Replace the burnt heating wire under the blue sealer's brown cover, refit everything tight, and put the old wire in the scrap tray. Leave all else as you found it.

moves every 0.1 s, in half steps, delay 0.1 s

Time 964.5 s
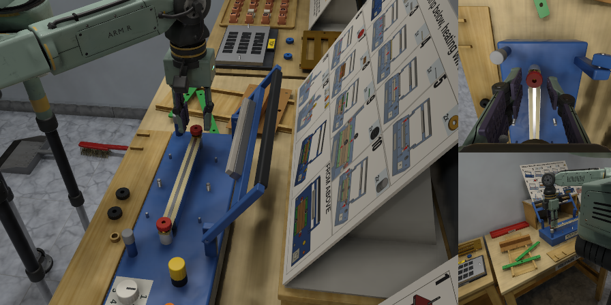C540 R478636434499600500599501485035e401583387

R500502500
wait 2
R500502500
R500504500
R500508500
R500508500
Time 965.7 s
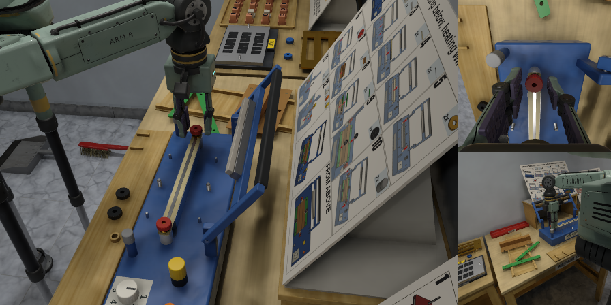C540 R478639434499600500599501485035e401584387

hold
hold
hold
R500500500500500500465
hold
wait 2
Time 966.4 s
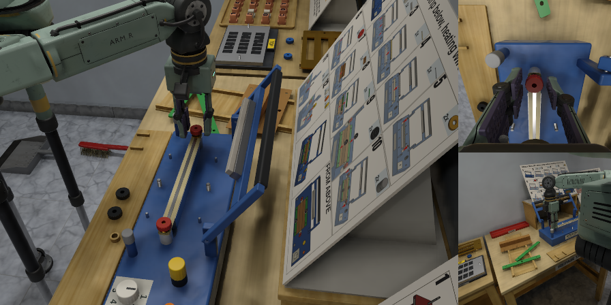C540 R478639434499600500599501485031e401584387

hold
hold
hold
hold
hold
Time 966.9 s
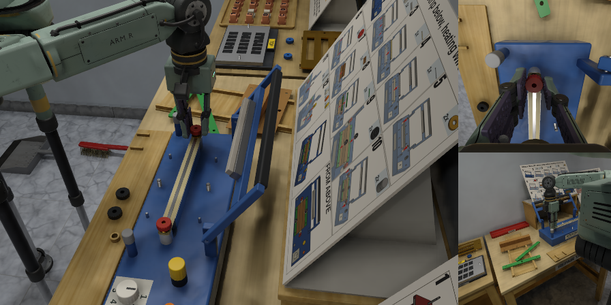C540 R478639434499600500599501485023e401584387

hold
hold
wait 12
R500500502500506500500
R500500502500518500500
R500500500500528500500
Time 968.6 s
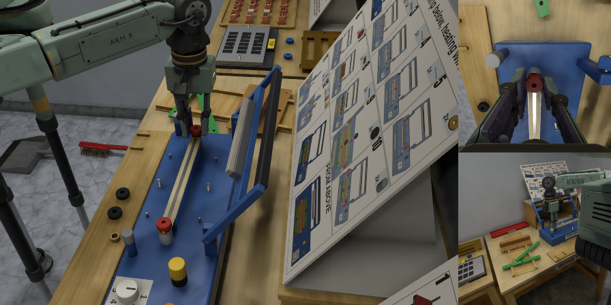C540 R478639434499600500599501483022e401584387

R500500500500532500500
R500500500500532500500
R500500500500530500500
R500500500500530500500
R500500500500530500500
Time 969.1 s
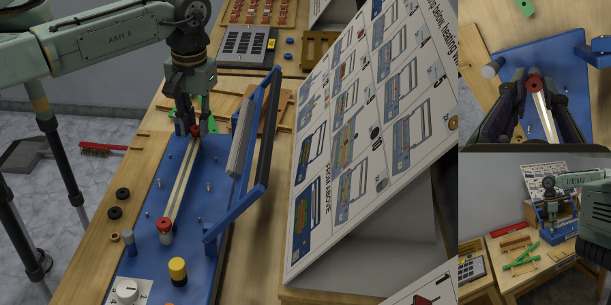C540 R478639434499600500590501456022e400582387

R500500502500530500500
R500500502500524500500
hold
hold
hold
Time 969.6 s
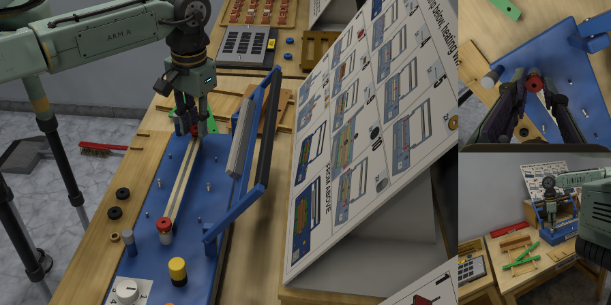C540 R478639434499600500578501438022e400580388

R500500500500500500515
R500500500500500500513
hold
hold
hold
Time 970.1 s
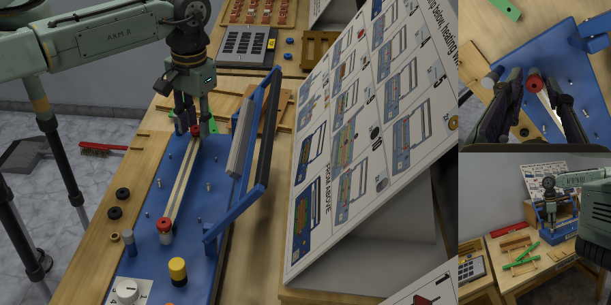C540 R478639434499600500578501437036e400580388

hold
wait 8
R500500500500486500500
R500500500500462500500
R500500500500444500500
R502500500500438500500
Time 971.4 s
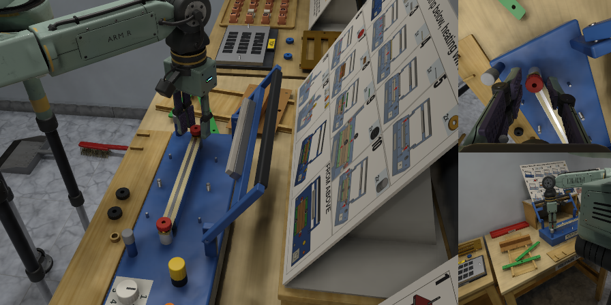C540 R477639434499600500586501448035e400582387

R502500502500440500500
R500500500500440500500
R500500500500440500500
R500500500500438500500
R500502500500440500500
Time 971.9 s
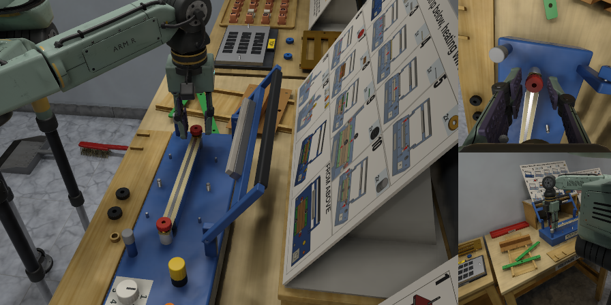C540 R478639434499600500600501505035e403591385

R500500500500440500500
R500500500500438500500
R500500500500440500500
R500500500500440500500
R500500500500440500500
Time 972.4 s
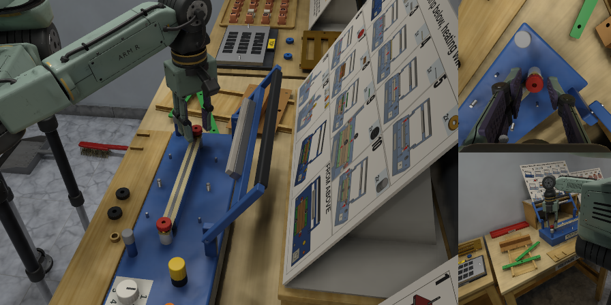C540 R478639434499600500581500559035e405599384

R500500500500440500500
R500502500500440500500
R500500500500440500500
R500500500500438500500
R500500500500454500500
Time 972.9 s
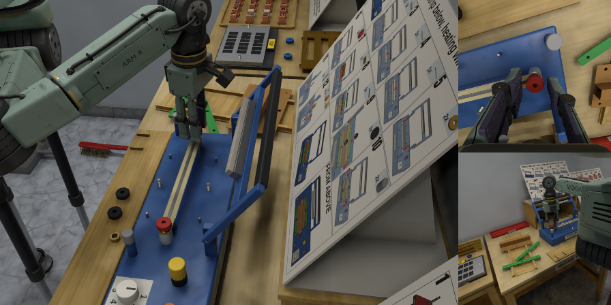C540 R478639434500600500535500594035e408606384

R500500500500478500500
hold
hold
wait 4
R502500500500500500464
hold
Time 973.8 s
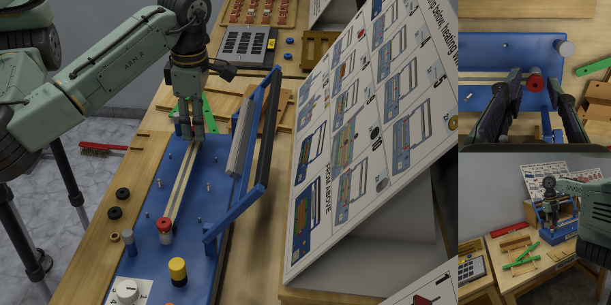C540 R478639434500600500515500599035e409608384

hold
hold
R498500500
hold
hold
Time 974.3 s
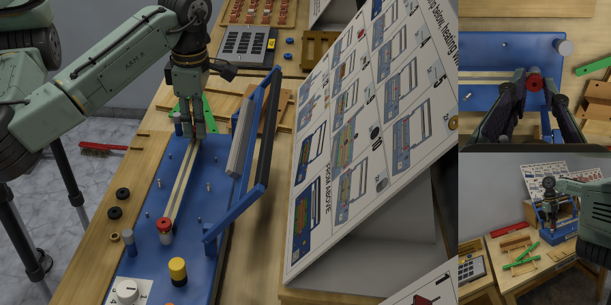C540 R478639434500600500515500599023e409608384

hold
R500500500
hold
hold
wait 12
R500500500500516500500
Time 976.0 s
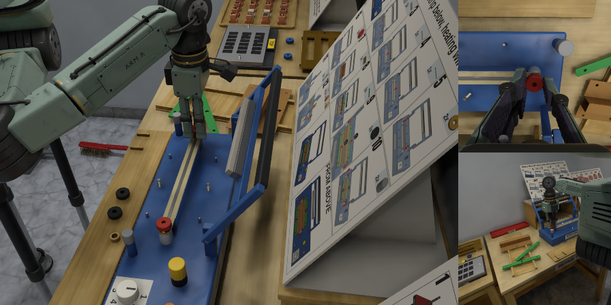C540 R478639434500600500515500599023e409608384

R500500500500546500500
R500500500500568500500
R500500498500574500500
R500500498500574500500
R500500500500574500500
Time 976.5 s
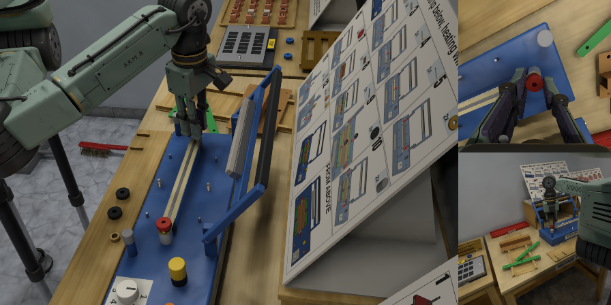C540 R478639434500600500561500579023e408606384

R500500500500572500500
R500500500500572500500
R500500500500572502500
R500500500500574502500
R500500500500572500500
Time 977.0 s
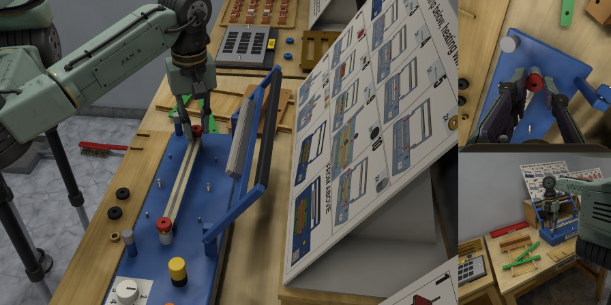C540 R478639433499600500598501521023e407603384

R500500500500574500500
R500500500500574500500
R500500500500574500500
R500500500500572500500
R500500500500556500500
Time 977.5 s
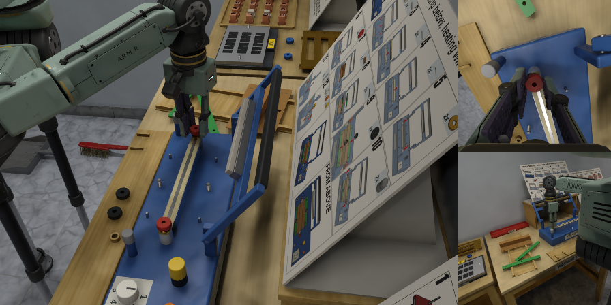C540 R477639433500600501588501453023e405599384

R502500500500526500500
hold
R502500500500500500500
hold
R500500500500500500514
R500500500500500500513
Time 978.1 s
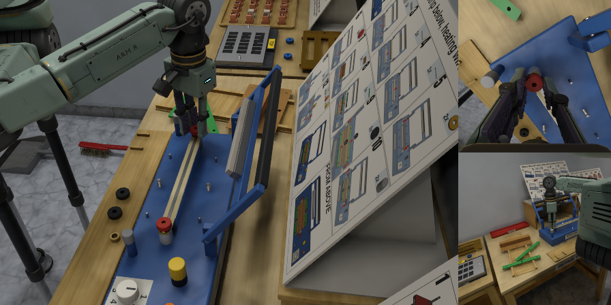C540 R477639433499600501578501437023e404598384

hold
hold
hold
hold
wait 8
R500500500500486500500
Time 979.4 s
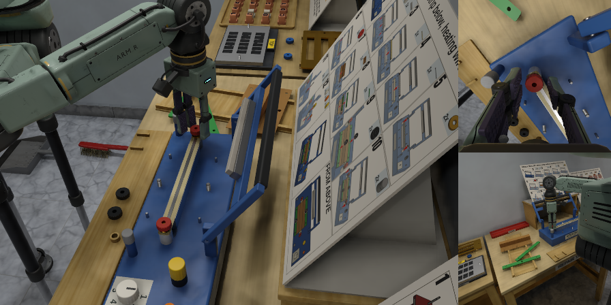C540 R477639433499600501578501437036e404598384

R500500500500460500500
R502500502500444500500
R502500502500440500500
R500500500500440500500
R498500500500438500500
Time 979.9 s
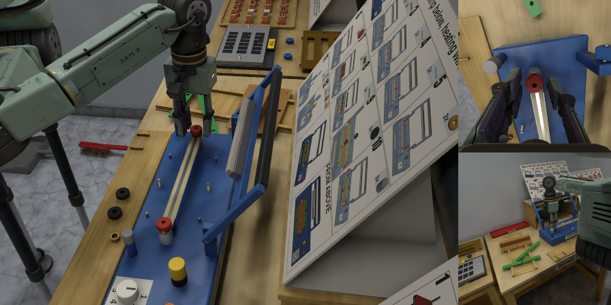C540 R478639434499600500597501476036e406602384

R500500500500440500500
R500502500500440500500
R500502500500440500500
R500500500500452500500
R502500502500478500500
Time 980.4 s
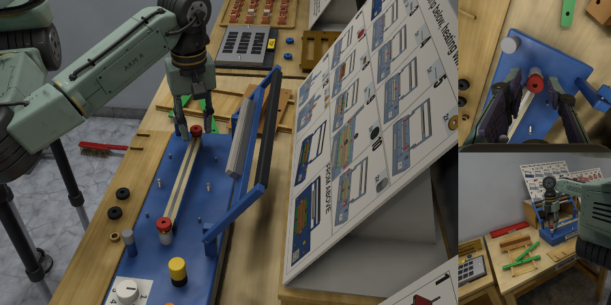C540 R477639434499600500595501532036e409608384

hold
R500500500
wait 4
R500500500500500500464
hold
hold
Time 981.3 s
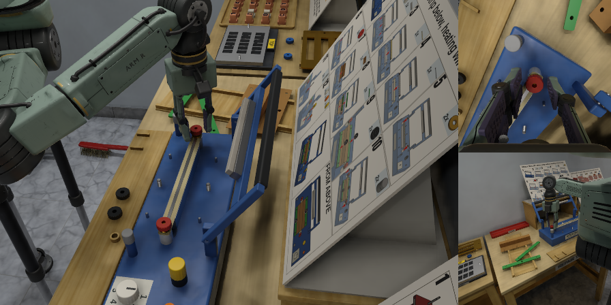C540 R478639434499600500593501537034e409609384

hold
hold
hold
hold
hold
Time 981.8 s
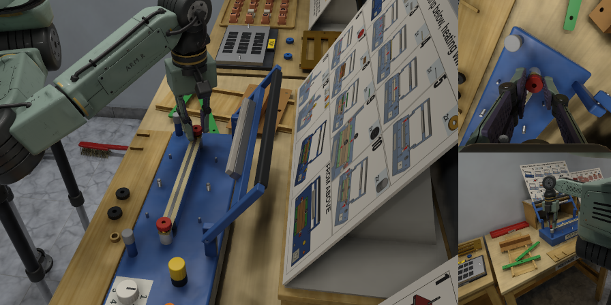C540 R478639434499600500593500537023e409609384

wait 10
R500500500
hold
hold
hold
hold
R500500500500514500500
R500500500500538500500
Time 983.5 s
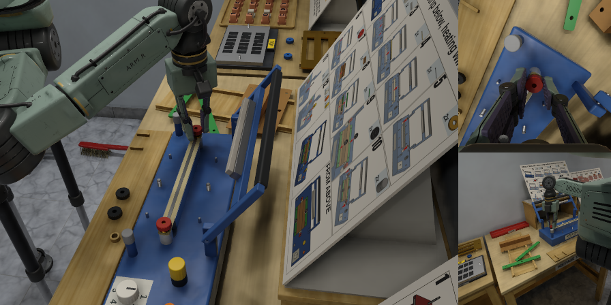C540 R478639434499600500593501537022e409609384

R500500500500556500500
R500500500500560500500
R500500500500562500500
R500500500500562500500
R500500500500560500500
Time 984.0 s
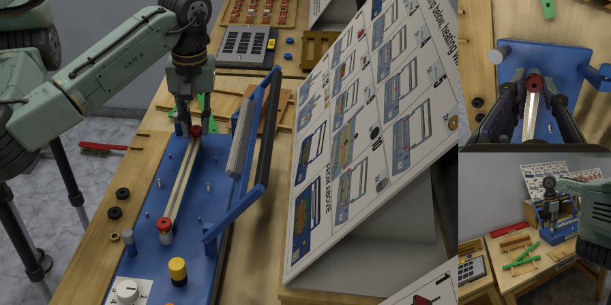C540 R478639434499600501599501489022e408607384

R500500500500560500500
R500500500500562500500
R500500500500546500500
R500500500500522500500
hold
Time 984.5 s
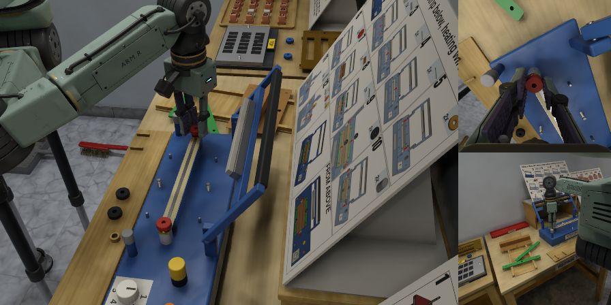C540 R478639434500600501580501439022e407604384

hold
R500500500500500500514
R500500500500500500513
hold
hold
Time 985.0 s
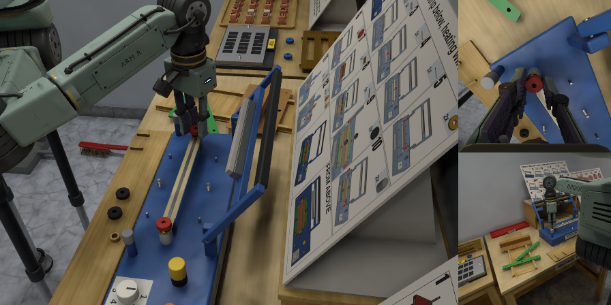C540 R478639434500600501578501437026e407604384

hold
hold
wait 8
R500500500500486500500
R500500500500462500500
R500500500500444500500
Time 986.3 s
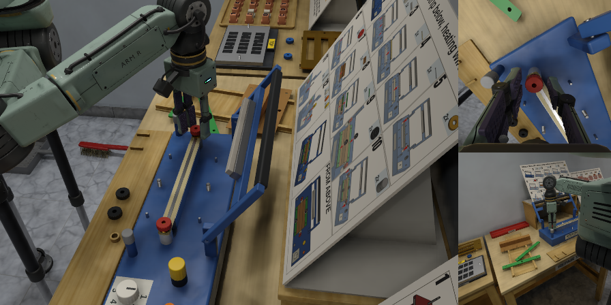C540 R478639434500600501580501441035e407605384

R500500500500440500500
R500500502500440500500
R500500502500440500500
R500500500500438500500
R500500500500440500500
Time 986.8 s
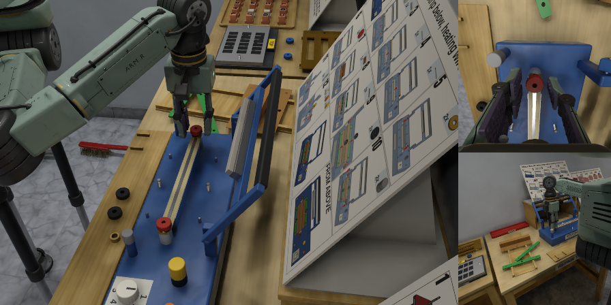C540 R477639434499600501600501493035e409610384

R500500500500438500500
R500500500500440500500
R500500500500440500500
R500502500500440500500
R502502500500438500500
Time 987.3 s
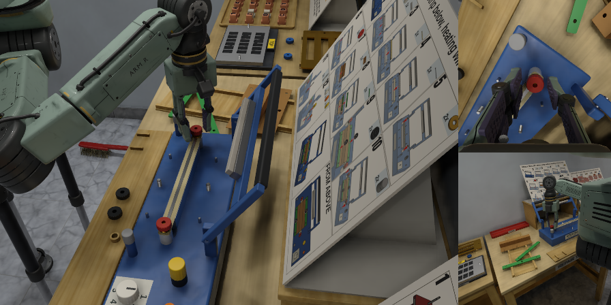C540 R477639434499600501588501548035e412615385

R500500500500440500500
R500500502500440500500
R500500502500440500500
R500500500500438500500
R500500498500438500500
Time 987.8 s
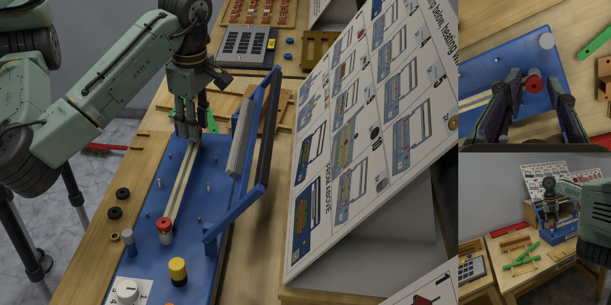C540 R478639434499600500547500588035e414618385

R500500498500452500500
R500500500500478500500
hold
hold
hold
R498500500
